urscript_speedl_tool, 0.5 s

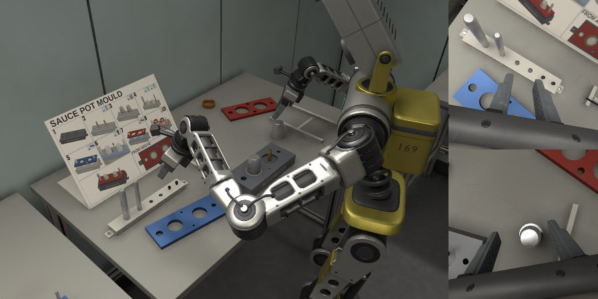R 203 827 1352, -44 89 10, 26 2 97, 70. L -169 788 950, -45 87 20, 39 -1 92, 30. Base. Camera 944, 0 60 80, 100 -1 0

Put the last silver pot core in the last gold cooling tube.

speedl(in_tool([-0.031, 0.006, 0.030, -0.06, -0.05, 0.07]), a=5) # right
rq_move(100) # right
speedl(in_tool([0.067, -0.090, 0.036, 0.06, 0.00, -0.12]), a=5) # left
rq_move(186) # left
set_base([0.000, 0.000, 0.000])
